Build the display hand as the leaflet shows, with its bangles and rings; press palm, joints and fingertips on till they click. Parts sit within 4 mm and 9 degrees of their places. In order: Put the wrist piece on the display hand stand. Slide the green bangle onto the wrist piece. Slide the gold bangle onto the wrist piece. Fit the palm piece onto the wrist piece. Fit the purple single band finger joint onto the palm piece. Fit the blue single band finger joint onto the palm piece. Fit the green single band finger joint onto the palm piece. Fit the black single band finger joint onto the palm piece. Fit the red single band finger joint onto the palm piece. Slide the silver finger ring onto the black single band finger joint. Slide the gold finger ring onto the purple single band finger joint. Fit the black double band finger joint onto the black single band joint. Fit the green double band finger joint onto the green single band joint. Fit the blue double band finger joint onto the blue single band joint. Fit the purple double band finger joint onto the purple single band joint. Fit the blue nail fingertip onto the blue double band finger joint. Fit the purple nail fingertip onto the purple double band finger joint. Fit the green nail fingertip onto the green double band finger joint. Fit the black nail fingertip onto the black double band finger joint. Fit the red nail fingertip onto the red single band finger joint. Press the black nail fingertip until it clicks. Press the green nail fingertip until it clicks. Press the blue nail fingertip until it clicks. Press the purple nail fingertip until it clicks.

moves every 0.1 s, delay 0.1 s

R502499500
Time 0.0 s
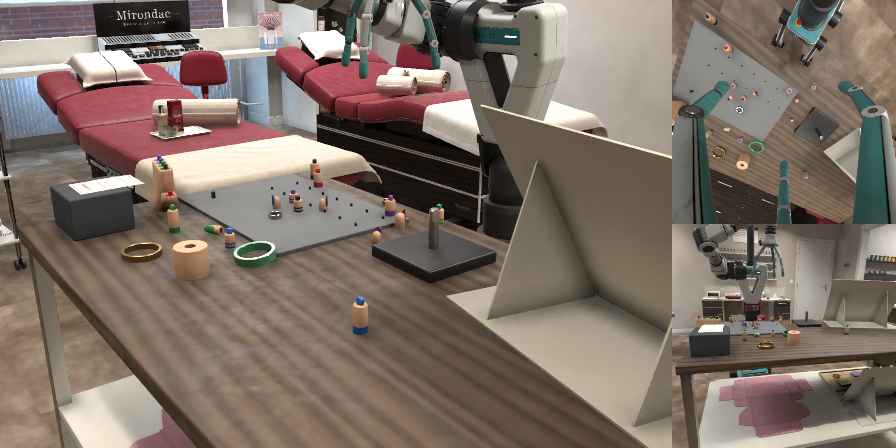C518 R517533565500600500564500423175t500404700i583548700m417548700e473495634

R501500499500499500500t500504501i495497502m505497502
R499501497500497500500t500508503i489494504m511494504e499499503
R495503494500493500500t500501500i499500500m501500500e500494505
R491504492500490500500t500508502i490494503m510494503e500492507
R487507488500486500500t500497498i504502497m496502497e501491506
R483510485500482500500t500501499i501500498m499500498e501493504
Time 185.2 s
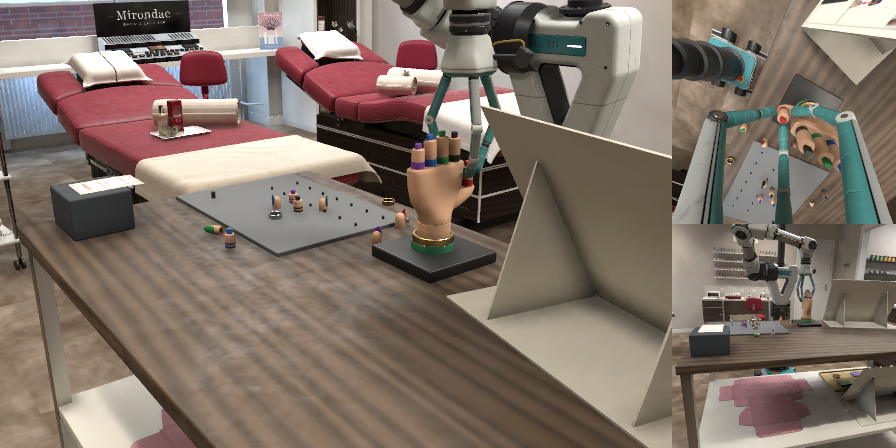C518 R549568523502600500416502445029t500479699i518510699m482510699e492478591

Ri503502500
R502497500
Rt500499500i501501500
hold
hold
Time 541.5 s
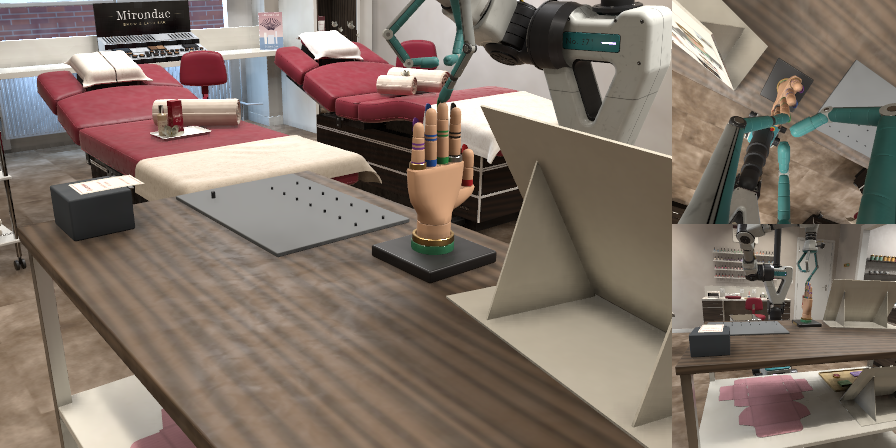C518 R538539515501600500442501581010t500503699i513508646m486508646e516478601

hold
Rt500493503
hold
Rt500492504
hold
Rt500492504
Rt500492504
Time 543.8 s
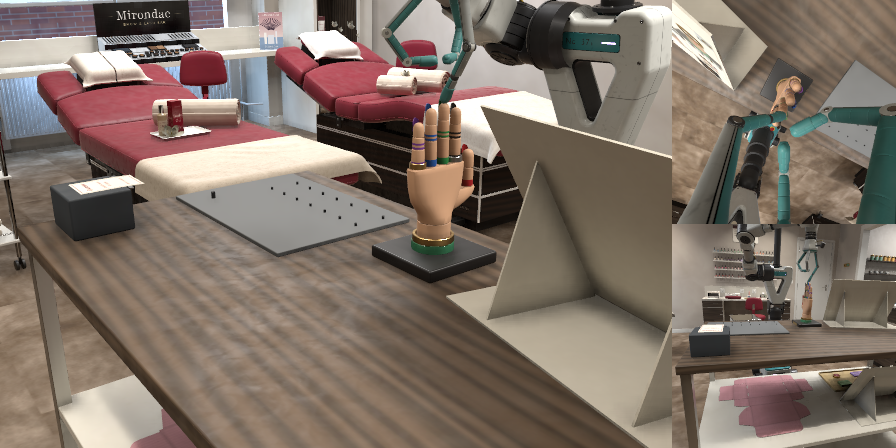C518 R538538515501600500442501581010t500498701i513508646m486508646e516478601

hold
Rt500499500
hold
Rt500499501
hold
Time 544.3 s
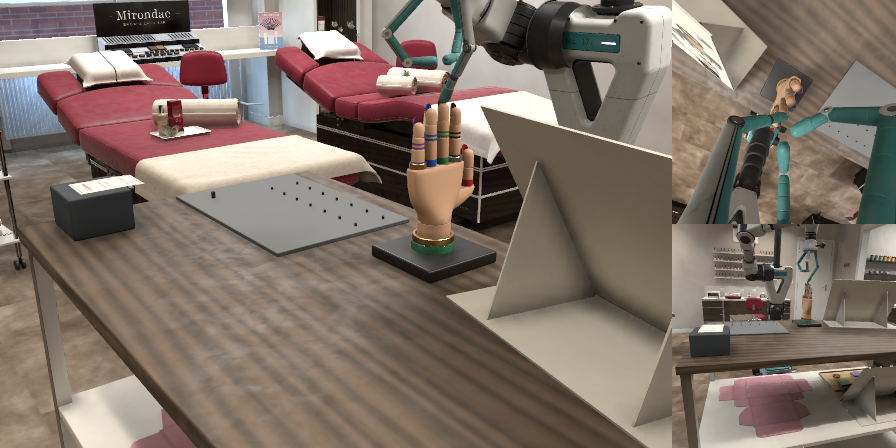C518 R538538515501600500442501581009t500499700i513508646m486508646e516478601

hold
R501501501t500499500
hold
R501501502
hold
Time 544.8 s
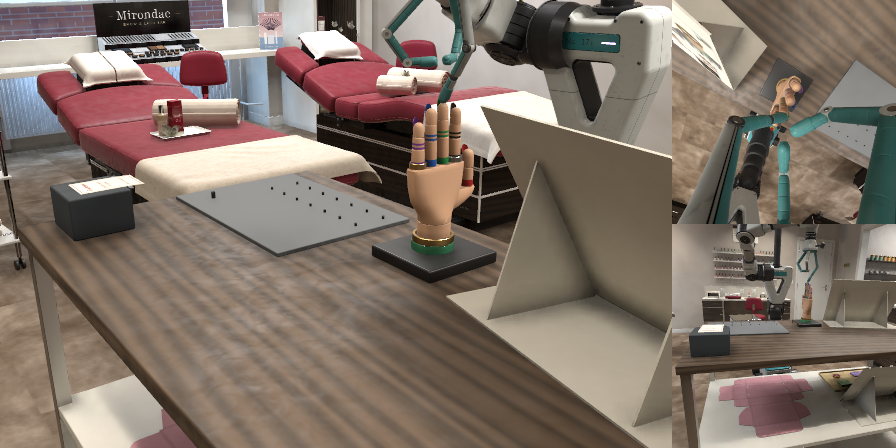C518 R538538515501600500442501581008t500500700i513508646m486508646e516478601

hold
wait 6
Rt500500501
R502500500
R501499500
R501499500
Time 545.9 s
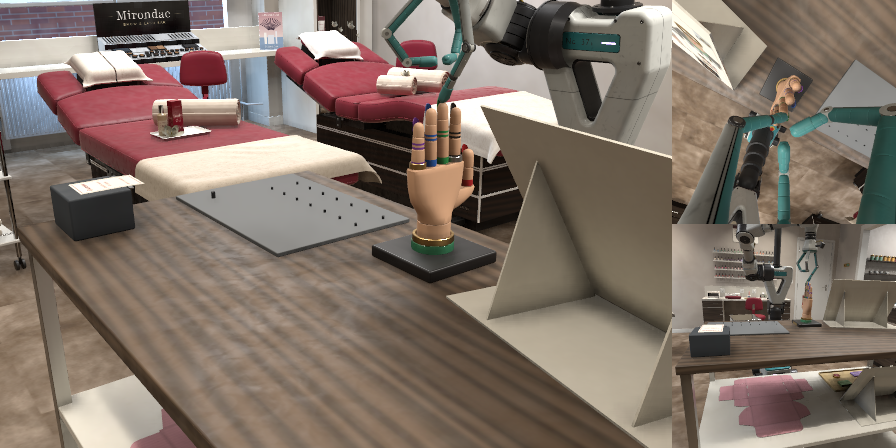C518 R538538516501600500442501581008t500500700i513508646m486508646e516478602

R501498500
R502497500
R502495500
R503494500t500500499
R502495500
R502497499
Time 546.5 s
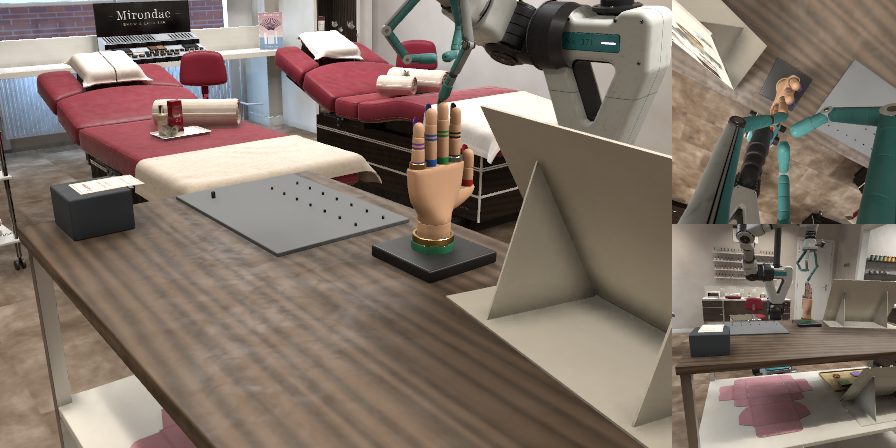C518 R538537516501600500442500581008t500500700i513508646m486508646e516477602

hold
hold
R502499500
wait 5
R500498498
R498497495
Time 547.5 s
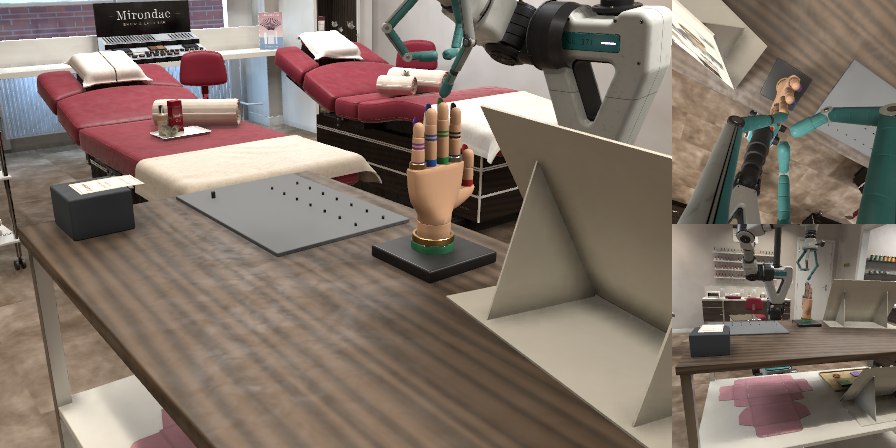C518 R538536516501600500442501581008t500500700i513508646m486508646e517477601

R495498492
R493501491
R493504492
R494506494
R496507496
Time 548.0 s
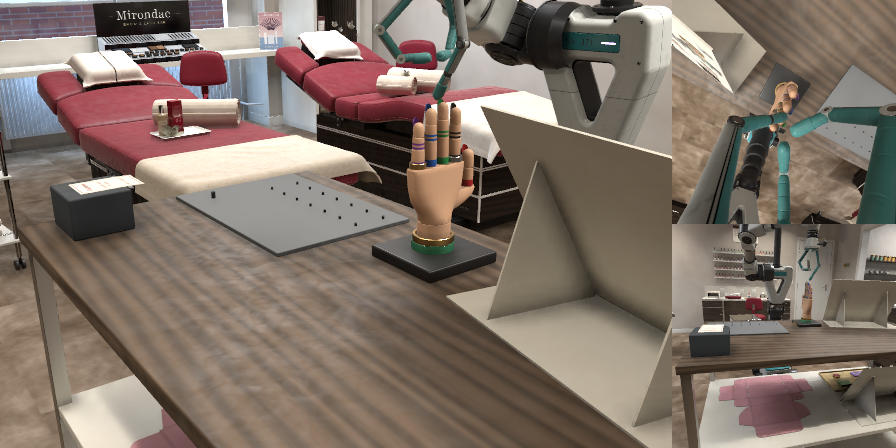C518 R535537512501600500442501581008t500500700i513508646m486508646e517479599

R499507498
hold
hold
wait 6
R501500500
R500501501
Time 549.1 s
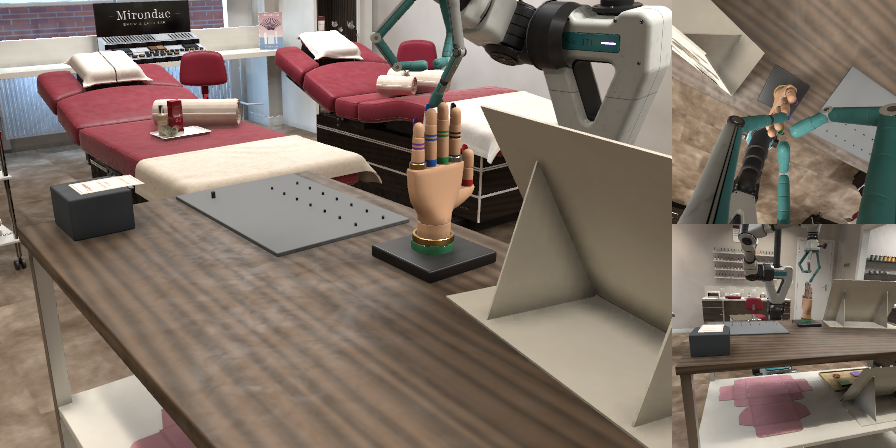C518 R534539512501600500442501581008t500500700i513508646m486508646e516480598

hold
R501502501
R501502501
R501503500
Rt500500501
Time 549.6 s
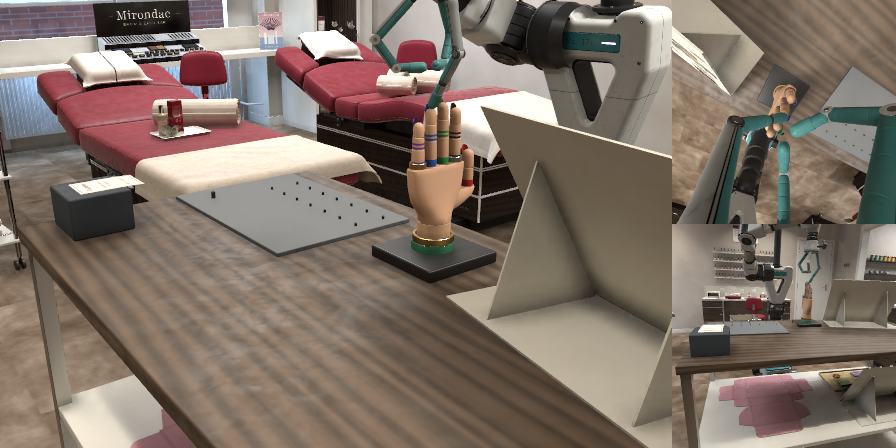C518 R534540512501600500442501581008t500501699i513508646m486508646e516480599

R500504500
R501505500
R501507500t500497501
R500507500t500496502
R500508500
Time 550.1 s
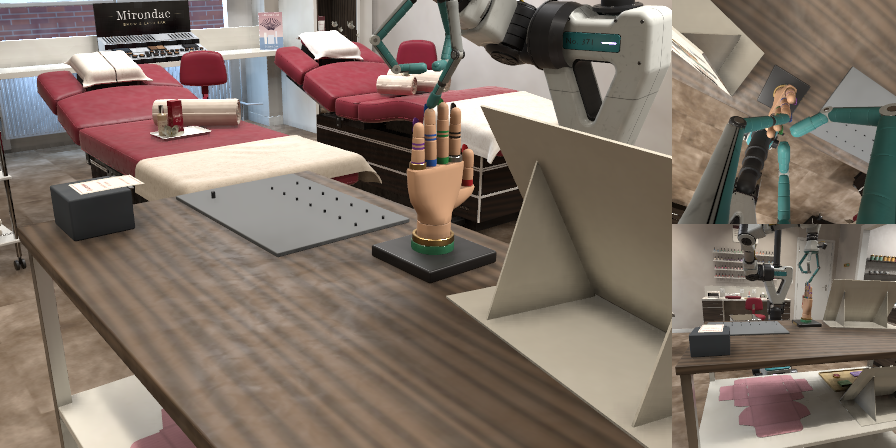C518 R534540512501600499442501581011t500504698i513508646m486508646e516480599

Rt500494503
Rt500493504
Rt500492504
Rt500491504
Rt500490504
Rt500490505
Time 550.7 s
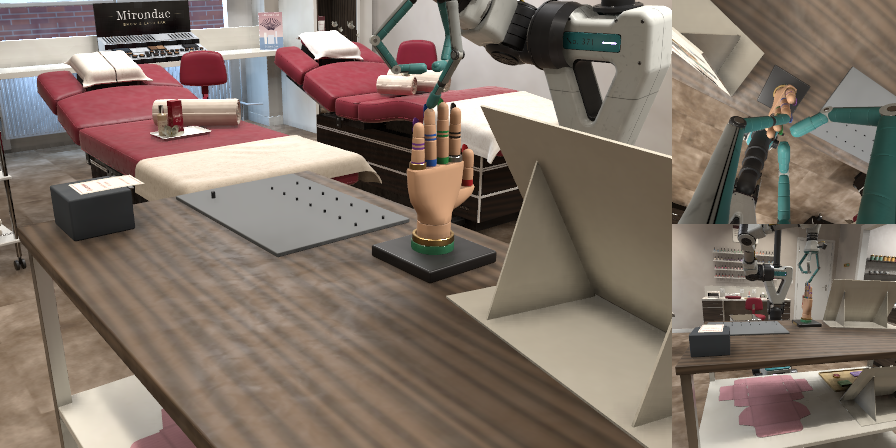C518 R534540512501600499442501581010t500503698i513508646m486508646e516480599

Rt500490505
Rt500490505
Rt500490504
Rt500490504
hold
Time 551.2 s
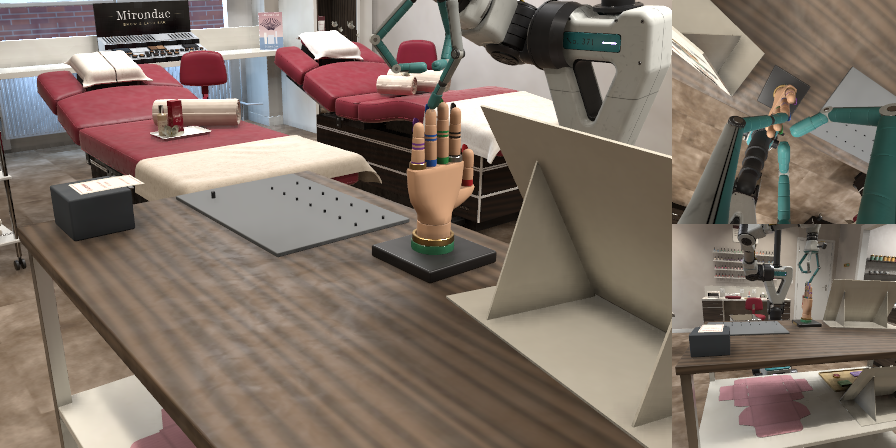C518 R534540512501600499442501581008t500500699i513508646m486508646e516480599

R500508500t500491504
R500506500
R500505500
R501504500
R501504500t500493503
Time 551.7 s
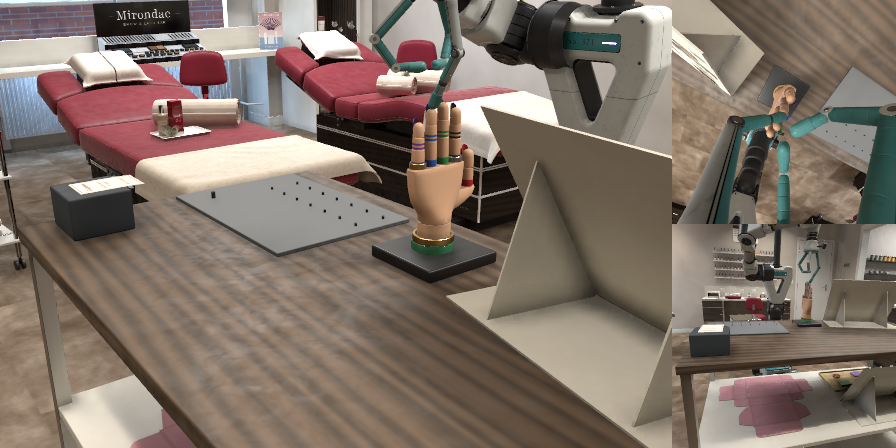C518 R533540512501600499442501581009t500498701i513508646m486508646e516480599

R502503500
Rt500495502
R502503500
Rt500496502
Rt500497501
hold
Rt500498501
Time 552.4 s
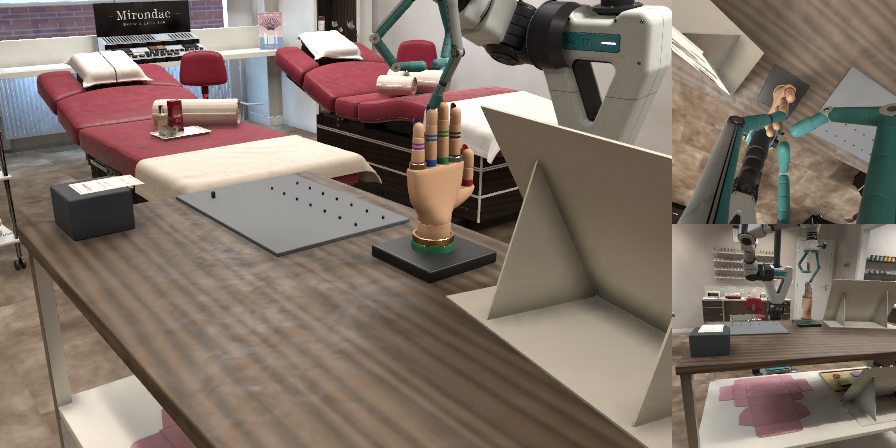C518 R533540512501600500442501581010t500498701i513508646m486508646e516480599

Rt500498501
hold
Rt500498501
hold
Rt500499500
R501502500
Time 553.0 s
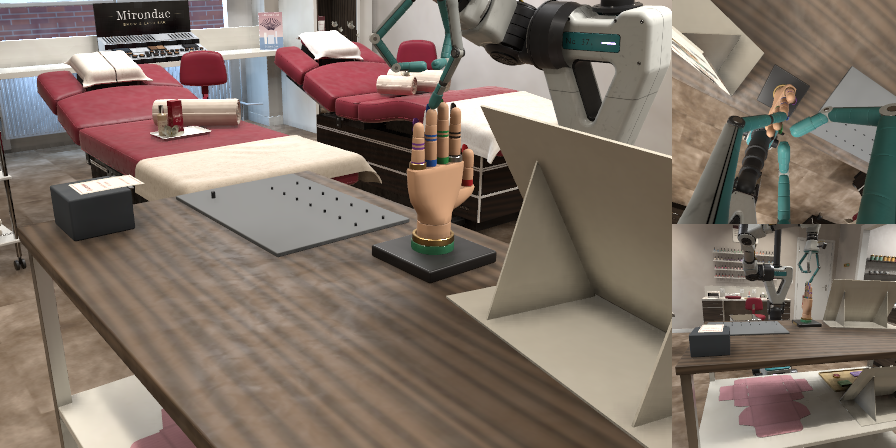C518 R534540512501600500442501581009t500499700i513508646m486508646e516480599

Rt500499500
R501500500
R501500501
R501499501t500500501
R501498500
R502498500t500501500
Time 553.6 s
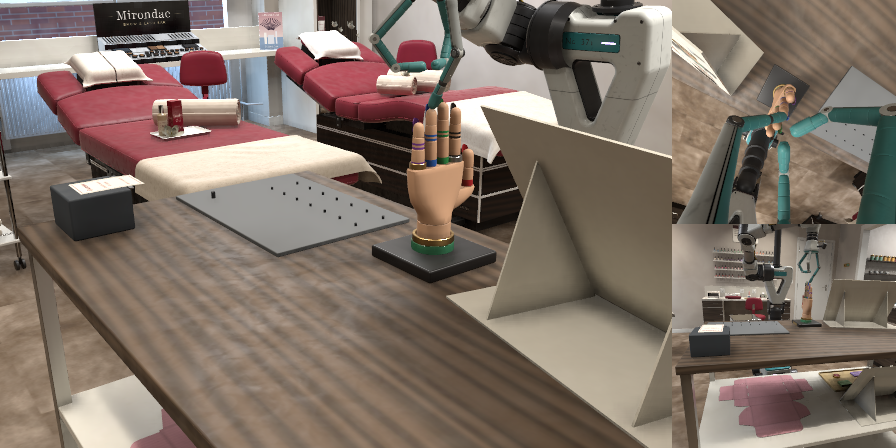C518 R533540512501600500442501581009t500498701i513508646m486508646e516480599

R502497500
R502496500t500501499
R502495500
R502496499
R502497499
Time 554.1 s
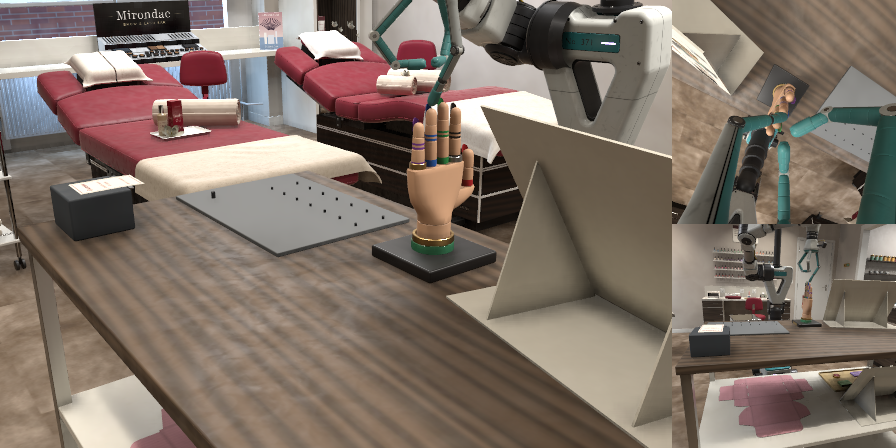C518 R533539512501600500442501581008t500500700i513508646m486508646e516480599

hold
hold
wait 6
R500499498
R498498496
R495499494
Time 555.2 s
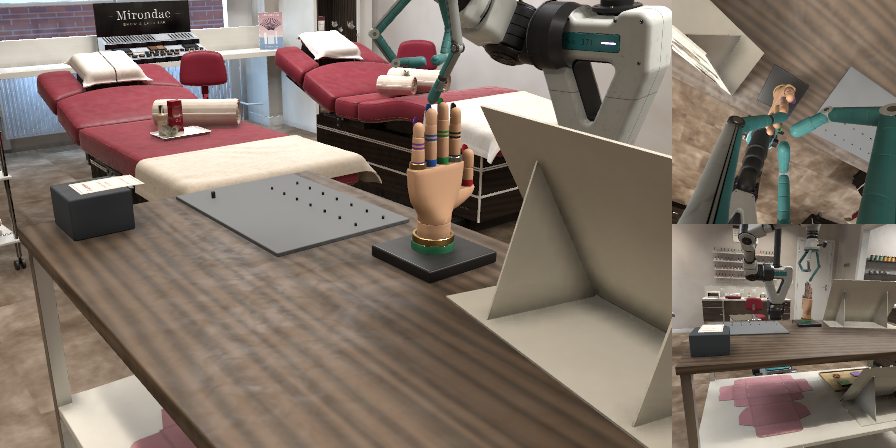C518 R533538512501600500442501581008t500500700i513508646m486508646e517480598

R493500492
R491504492
R492508493
R495511496
R498511498
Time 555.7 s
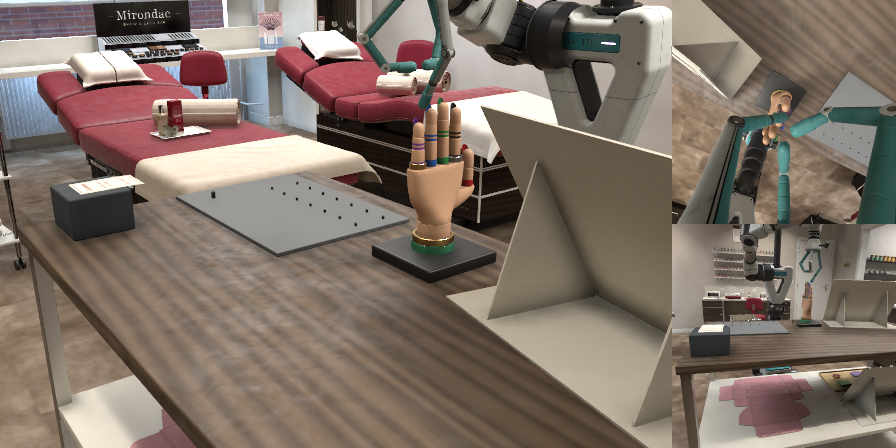C518 R529541509501600500441500581008t500500700i513508646m486508646e517482596

R500509500e498503501
R502507500
R502504500
hold
hold
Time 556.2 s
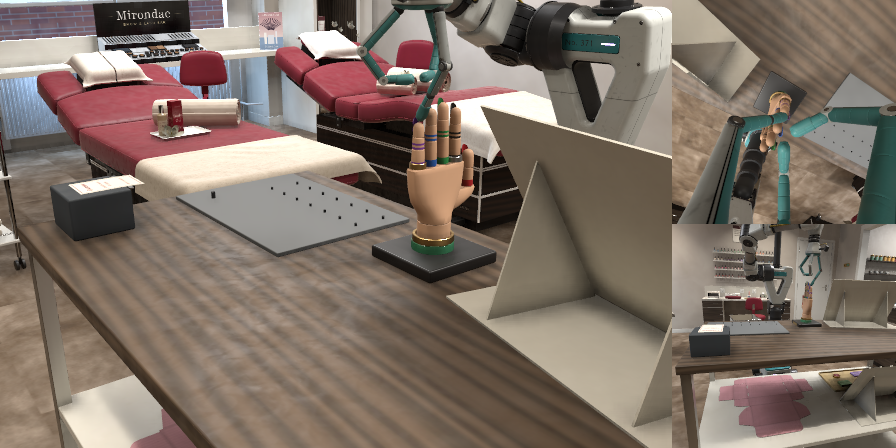C518 R529544509501600500442501581008t500500700i513508646m486508646e516482597

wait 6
R502499499
R502500499
R502501499
R501502500
R501502500
R501502499
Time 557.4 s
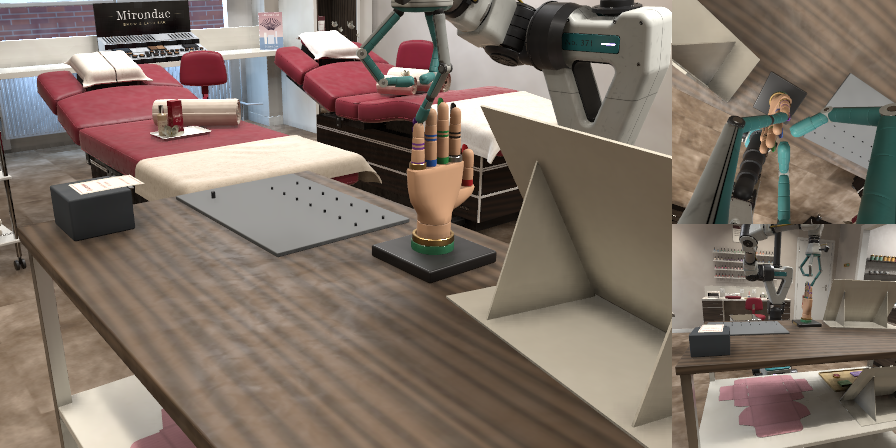C518 R529544508501600500442501581008t500500700i513508646m486508646e516483596

R501504499
R501505499
R501505500
R501506500
Rt500497502
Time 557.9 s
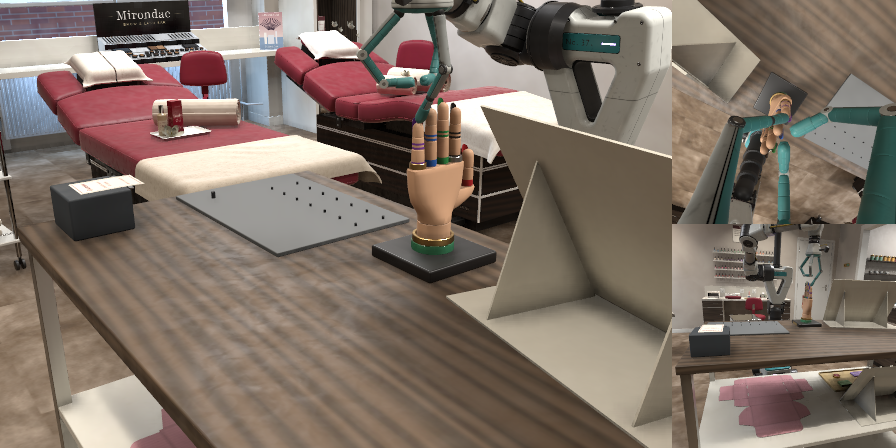C518 R529545508501600500442501581010t500502698i513508646m486508646e516483596

R501507500
Rt500495503
hold
Rt500493504
hold
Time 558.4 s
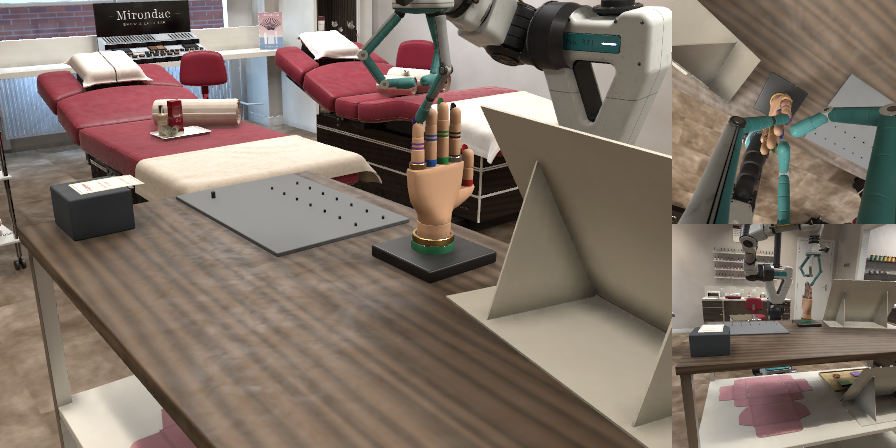C518 R529545508501600499442501581010t500503698i513508646m486508646e516483596

Rt500492504
hold
Rt500492504
Rt500491504
hold
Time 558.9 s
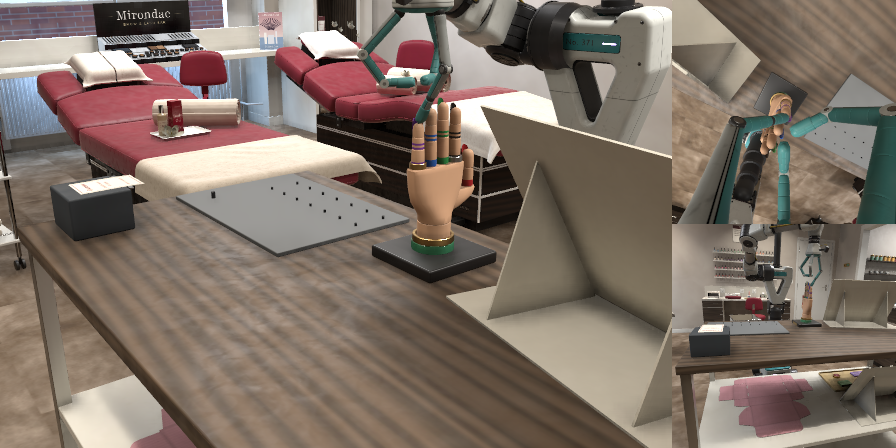C518 R529545508501600499442501581009t500502699i513508646m486508646e516483596

hold
Rt500491504
hold
R500508499
R500509499
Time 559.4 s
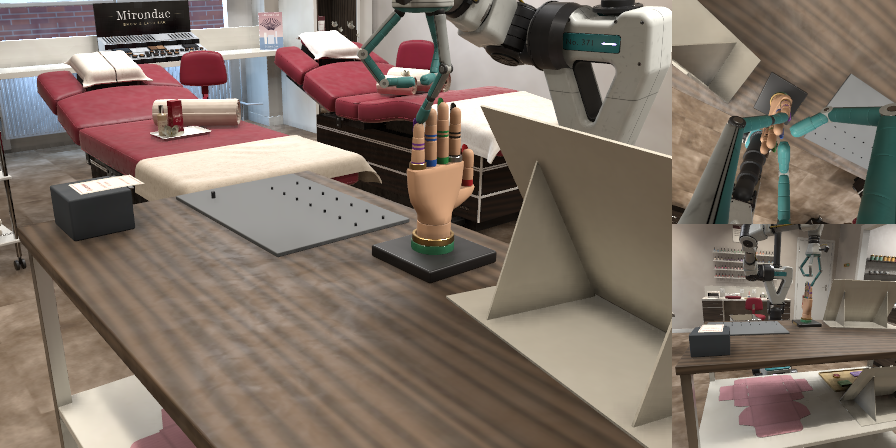C518 R529545508501600499442501581008t500501700i513508646m486508646e516483596

Rt500491503
hold
hold
R501507500
R501505500
R501504501
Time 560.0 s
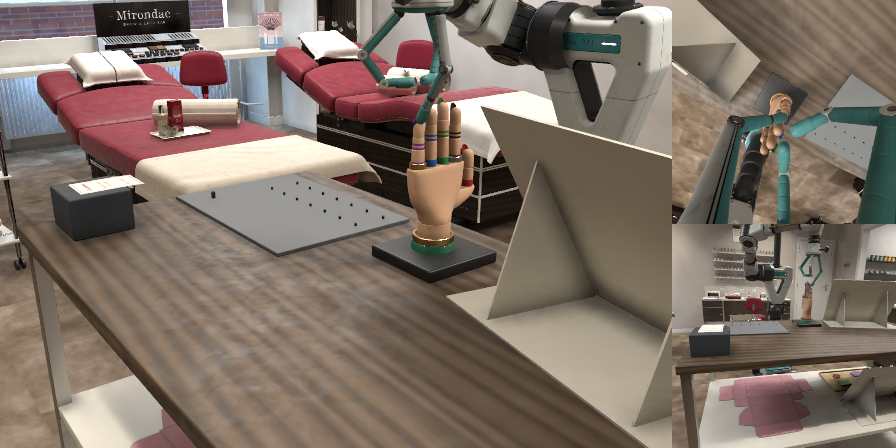C518 R529545508501600499442501581008t500500699i513508646m486508646e516483596

R501503501t500492504
R501503501
R501502500t500494503
R501502500
R501501500t500496502
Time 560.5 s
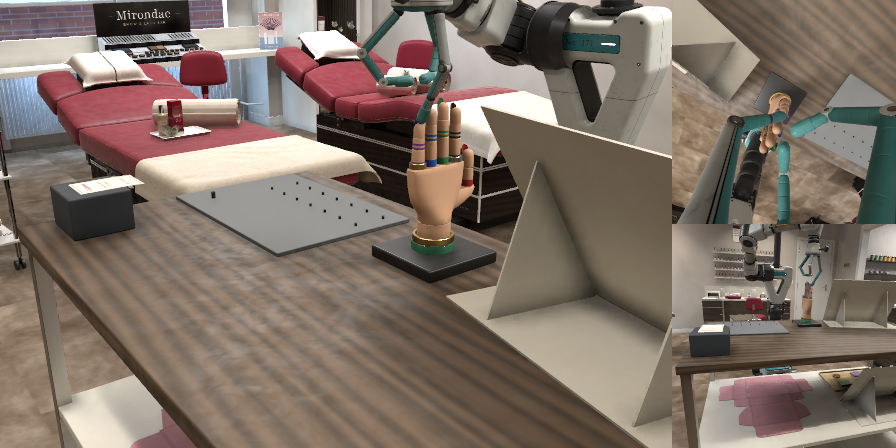C518 R529544508501600500442501581010t500497701i513508646m486508646e516483596

R502501500
R502500500t500498501
R502499499
R502498499t500499500
R502496499
R502494499t500504498
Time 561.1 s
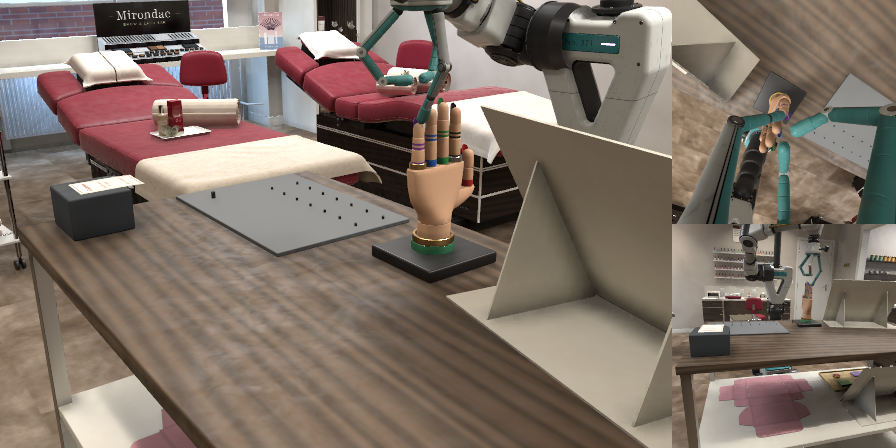C518 R529544508501600500442501581011t500495702i513508646m486508646e516483596

Rt500504498
hold
hold
Rt500501500
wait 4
R502496499
R502493499
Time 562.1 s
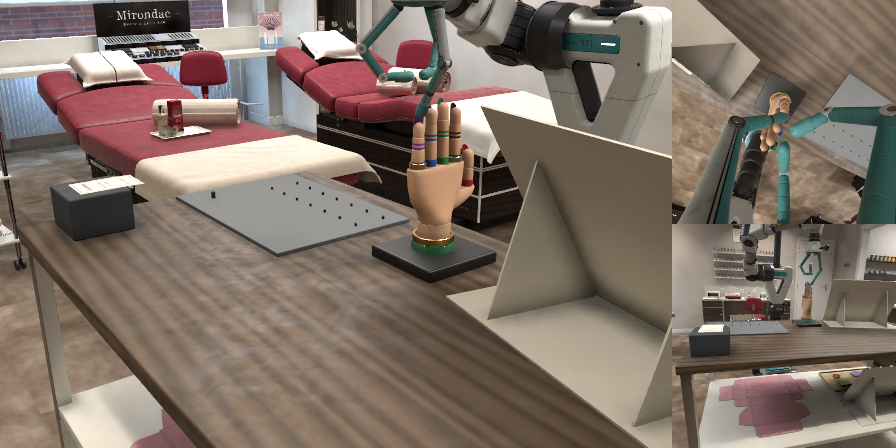C518 R529543508501600500442501581008t500500700i513508646m486508646e516482596

R502488499
R501485499
R501480500
R501477502
R500473507
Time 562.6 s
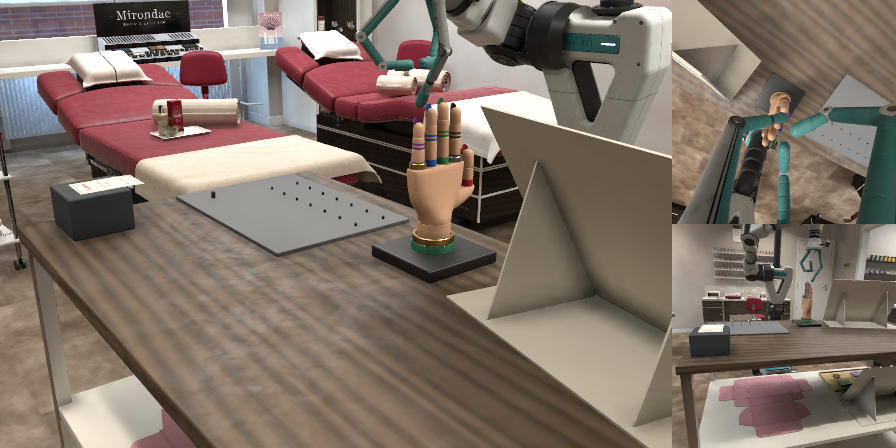C518 R528537508501600500442501581008t500500700i513508646m486508646e518480596

R498473514
R494477524
R490483533500501500500e491492530
R488489540500502500500
R487492543500503500500
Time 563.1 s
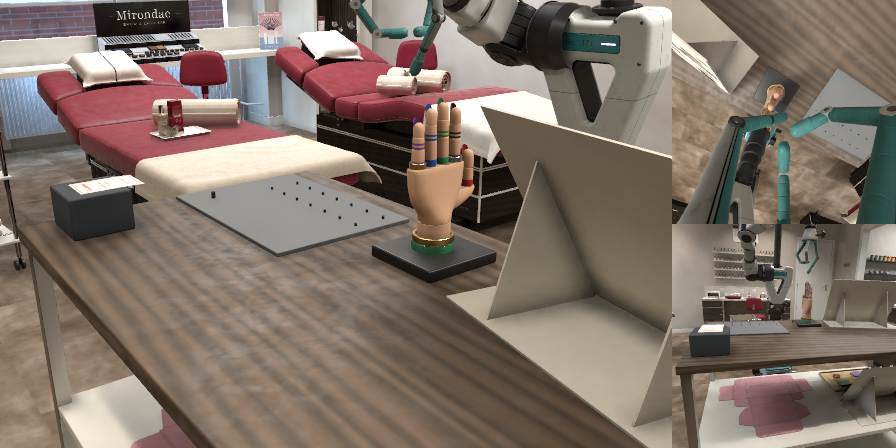C518 R525527517501600500442501581008t500500700i513508646m486508646e516475606

R487495543501504500500
R487497541501504500500
R489497538501504500500
R491497536501504500500
R493497533501504500500
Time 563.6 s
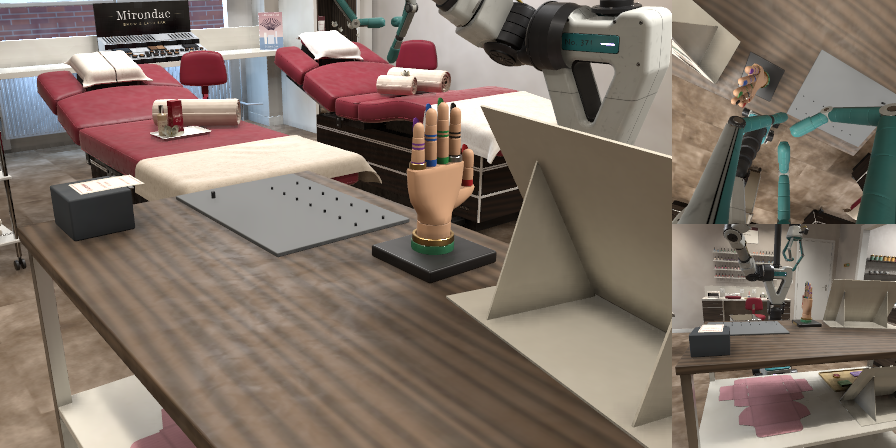C518 R519525535501600499447501585008t500500700i513508646m486508646e510476623

R494498529500504500500
R495498525500503500500e497502526
R495498522500503500500
R496498518
R497499514501502500500
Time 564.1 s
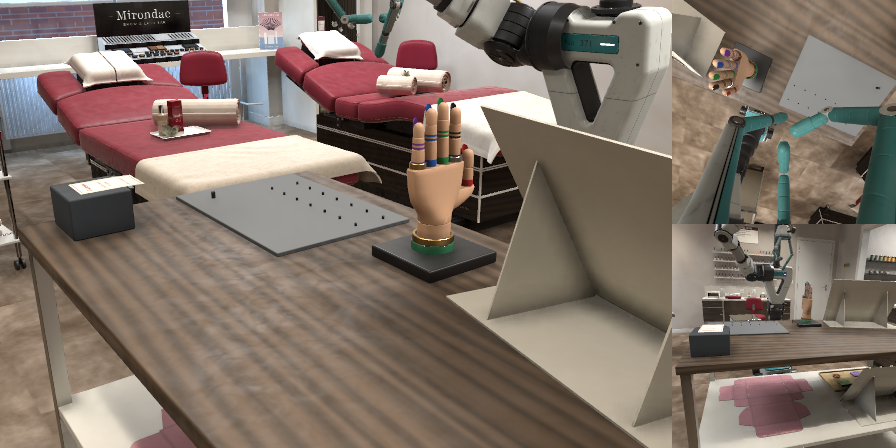C518 R515525548501600499451501587008t500500700i513508646m486508646e509477634

R498499510501502500500
R500499507
R501499505
hold
hold
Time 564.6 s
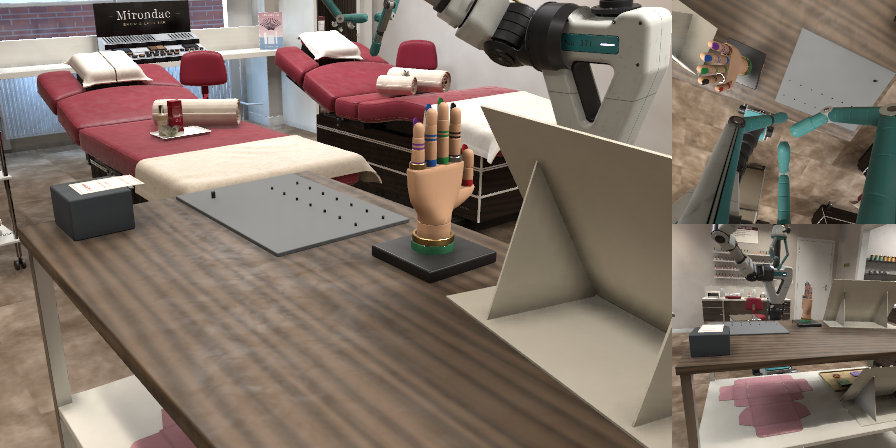C518 R514525552501600500453500588008t500500700i513508646m486508646e508478637

hold
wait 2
Rt500495501i502501505m498501505
Rt500472507i513507528m487507528
Rt500439507i539522548m461522548
Rt500431502i555532544m445532544
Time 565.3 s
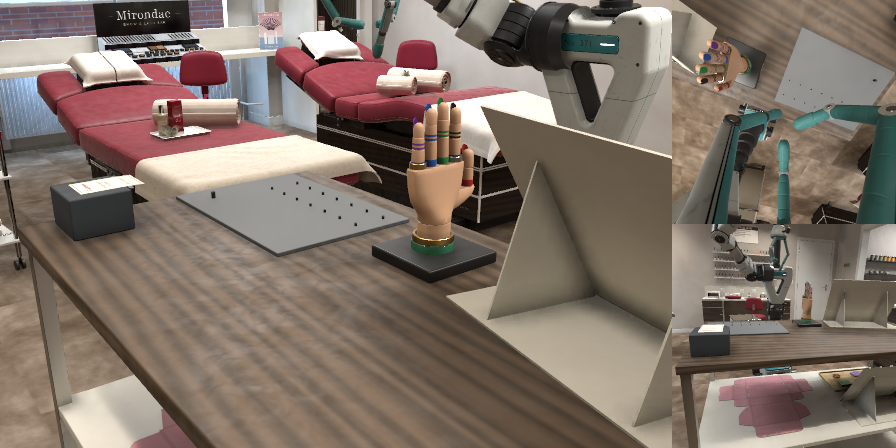C518 R514525552501600500453500588057t500467707i531518678m469518678e508478637

Rt500438493i546527523m454527523
Rt500464492
Ri513507499m488507499
hold
hold
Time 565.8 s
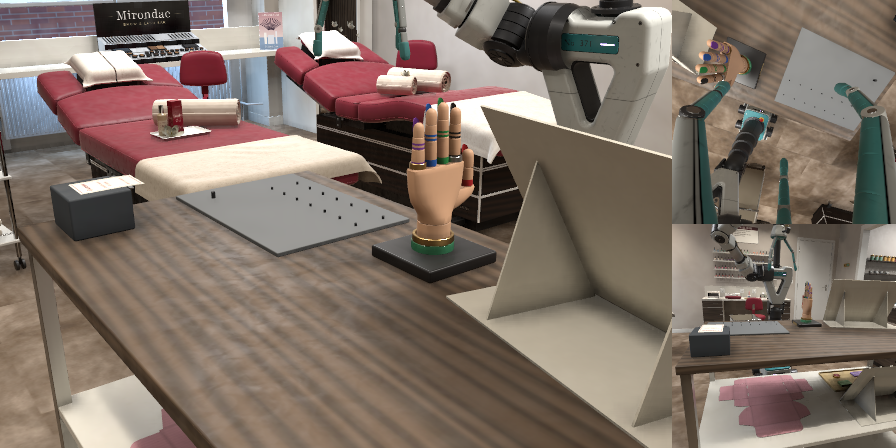C518 R514525552501600500453500588175t500404700i582547700m418547700e508478637

hold
hold
hold
hold
hold
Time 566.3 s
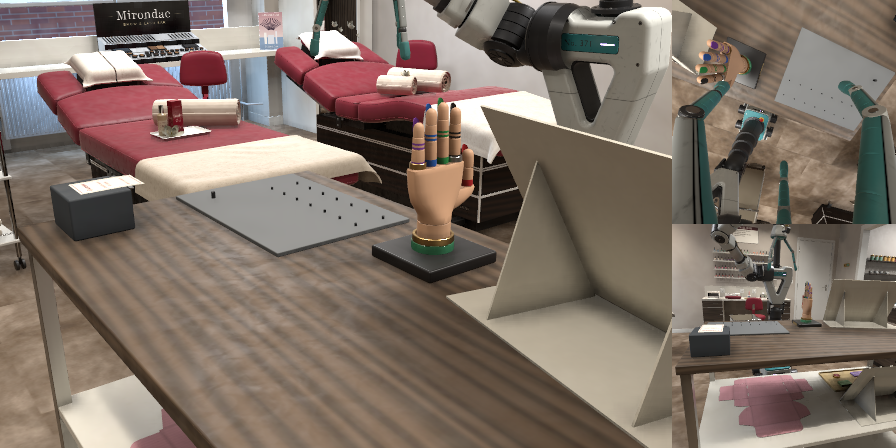C518 R514525552501600500453500588175t500404700i583548699m417548699e508478637

hold
hold
hold
hold
hold
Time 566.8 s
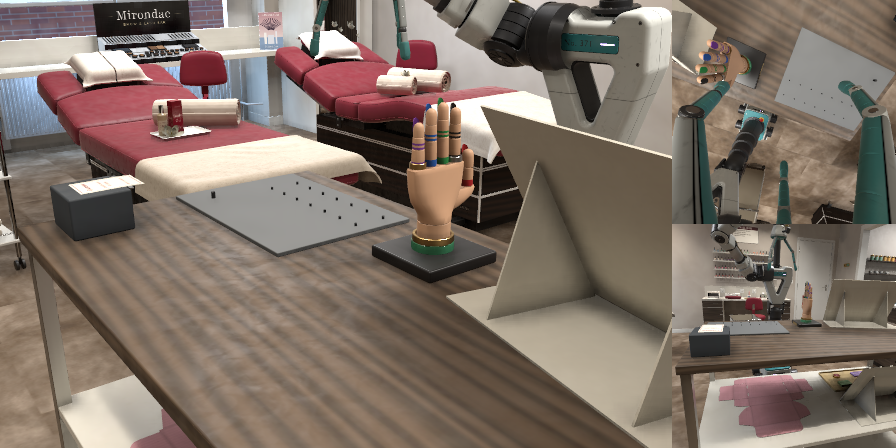C518 R514525552501600500453500588175t500404700i583548699m417548699e508478637

done
